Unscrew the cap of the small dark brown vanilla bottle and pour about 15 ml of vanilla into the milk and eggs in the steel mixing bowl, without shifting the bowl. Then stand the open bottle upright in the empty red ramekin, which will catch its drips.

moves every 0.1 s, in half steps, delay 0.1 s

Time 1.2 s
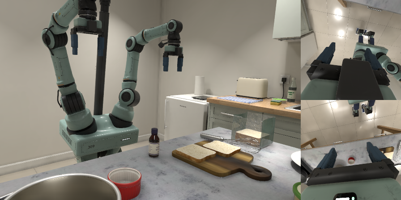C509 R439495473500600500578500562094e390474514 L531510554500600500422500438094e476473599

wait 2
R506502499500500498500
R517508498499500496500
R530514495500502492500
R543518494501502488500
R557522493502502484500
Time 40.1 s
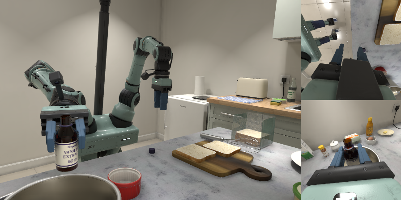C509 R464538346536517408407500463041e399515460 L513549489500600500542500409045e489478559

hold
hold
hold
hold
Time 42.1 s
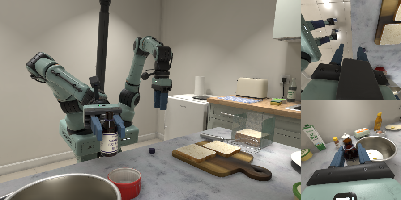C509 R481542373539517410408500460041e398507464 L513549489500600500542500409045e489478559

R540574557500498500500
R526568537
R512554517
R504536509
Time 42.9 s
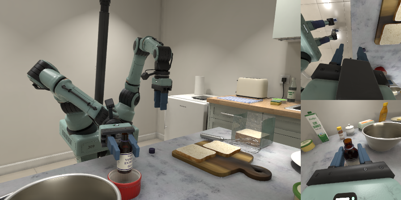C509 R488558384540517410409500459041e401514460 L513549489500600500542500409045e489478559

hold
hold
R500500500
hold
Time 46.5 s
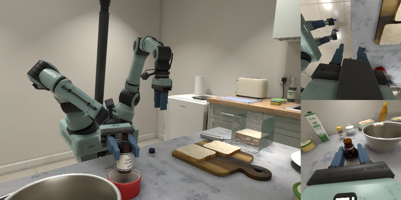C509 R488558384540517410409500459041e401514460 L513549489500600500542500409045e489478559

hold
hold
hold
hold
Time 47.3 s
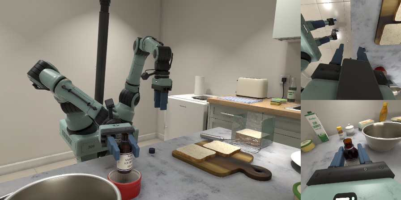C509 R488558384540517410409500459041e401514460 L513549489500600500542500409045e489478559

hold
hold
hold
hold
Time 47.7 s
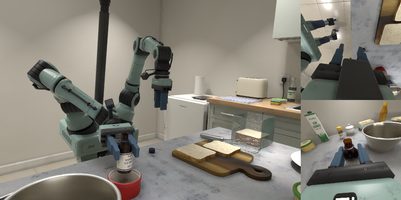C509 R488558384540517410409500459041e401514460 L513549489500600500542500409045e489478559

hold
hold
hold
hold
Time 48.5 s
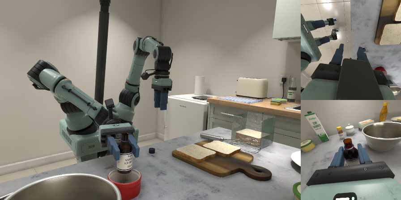C509 R488558384540517410409500459041e401514460 L513549489500600500542500409045e489478559

R500506498
R500516498
R500532500
R500544500
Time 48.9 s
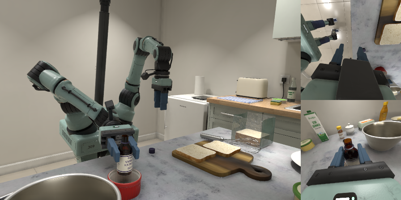C509 R488560384540517410409500459041e402516459 L513549489500600500542500409045e489478559

R498550501
R500544502
R500536502
R500526502
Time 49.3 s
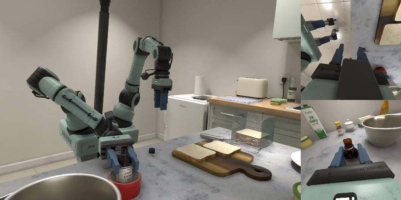C509 R487568384540517410409500460041e402520457 L513549489500600500542500409045e489478559

R500518500
R500510500
hold
R500506500
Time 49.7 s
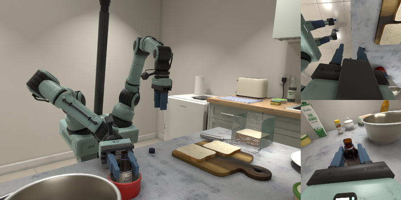C509 R487570384540517410409500459041e402523456 L513549489500600500542500409045e489478559

hold
hold
hold
hold
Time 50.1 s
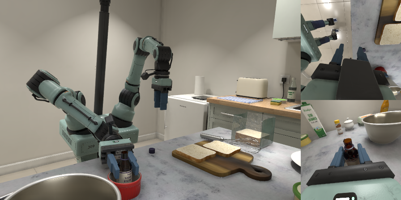C509 R487570384540517410409500460041e402523456 L513549489500600500542500409045e489478559

hold
R500500500500500500500
hold
hold
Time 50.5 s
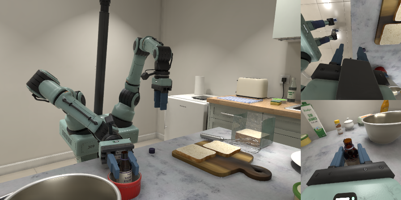C509 R487570384540517410409500459041e402523456 L513549489500600500542500409045e489478559

hold
R500500500500500500515
hold
hold
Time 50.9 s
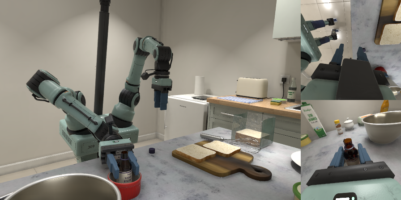C509 R487570384540517410409500460055e402523456 L513549489500600500542500409045e489478559

hold
hold
R499500504
R496498509502500500500
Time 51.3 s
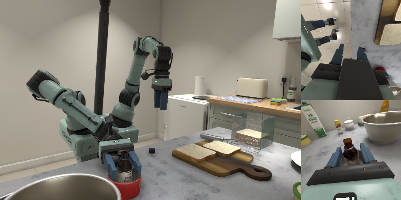C509 R487570384540517410409500460056e402523456 L513549489500600500542500409045e489478559

R489490520
R482480533
R476464548
R474450558
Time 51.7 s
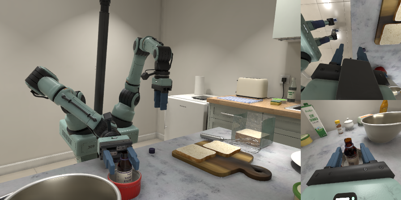C509 R485567389540518410409500460056e399518458 L513549489500600500542500409045e489478559

R473432563
R468420566
R470414565
R473416562500500500500
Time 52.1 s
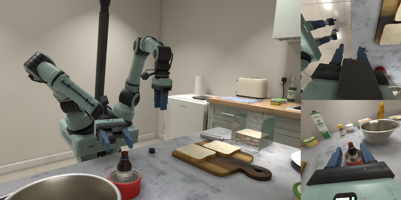C509 R480556400540517410409500459056e396507464 L513549489500600500542500409045e489478559

R480432551
R487450538
R493472521
hold
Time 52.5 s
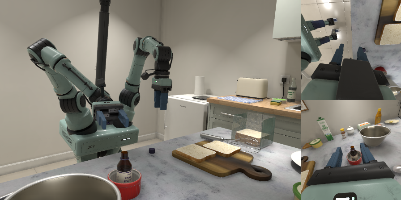C509 R476544409540517410409500459056e393492478 L513549489500600500542500409045e489478559

hold
hold
hold
hold
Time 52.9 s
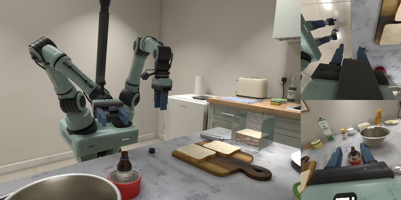C509 R476543409540517410409500459056e393491479 L513549489500600500542500409045e489478559

hold
hold
hold
hold
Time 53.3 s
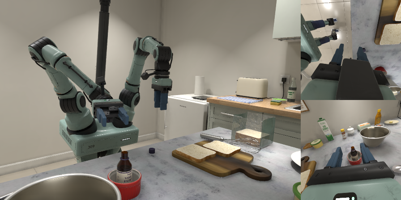C509 R476543409540517410409500459056e393491479 L513549489500600500542500409045e489478559

hold
hold
hold
hold
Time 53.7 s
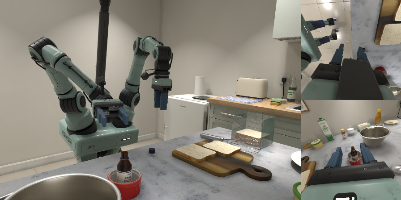C509 R476543409540517410409500459056e393491479 L513549489500600500542500409045e489478559

hold
hold
hold
hold
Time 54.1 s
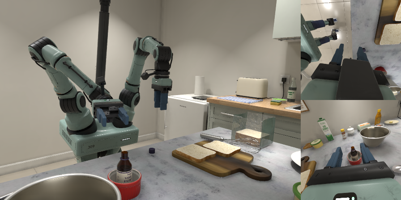C509 R476543409540517410409500459056e393491479 L513549489500600500542500409045e489478559

hold
hold
hold
hold
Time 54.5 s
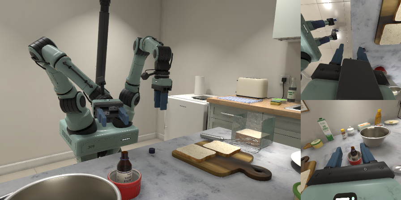C509 R476543409540517410409500459056e393491479 L513549489500600500542500409045e489478559

hold
hold
hold
hold
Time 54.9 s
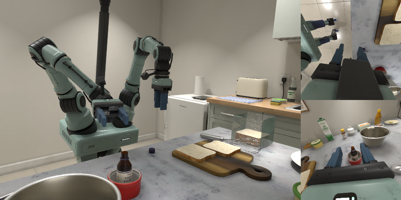C509 R476543409540517410409500459056e393491479 L513549489500600500542500409045e489478559

hold
hold
hold
hold
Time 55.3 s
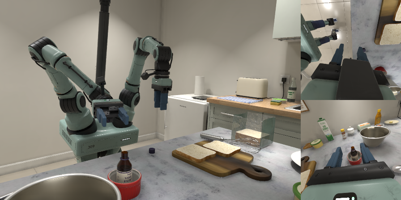C509 R476543409540517410409500459056e393491479 L513549489500600500542500409045e489478559

hold
hold
hold
hold
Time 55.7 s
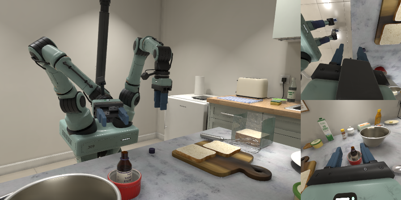C509 R476543409540517410409500459056e393491479 L513549489500600500542500409045e489478559

hold
hold
hold
hold
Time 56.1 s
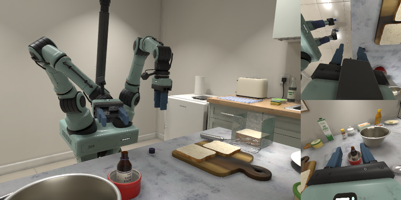C509 R476543409540517410409500459056e393491479 L513549489500600500542500409045e489478559

hold
hold
hold
hold
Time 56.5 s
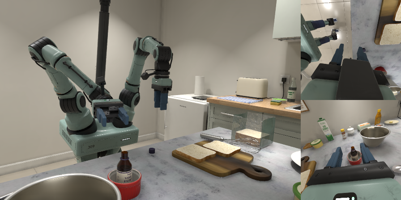C509 R476543409540517410409500459056e393491479 L513549489500600500542500409045e489478559

hold
hold
hold
hold
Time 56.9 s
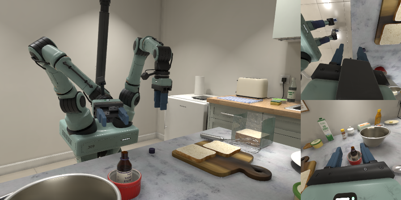C509 R476543409540517410409500459056e393491479 L513549489500600500542500409045e489478559

done
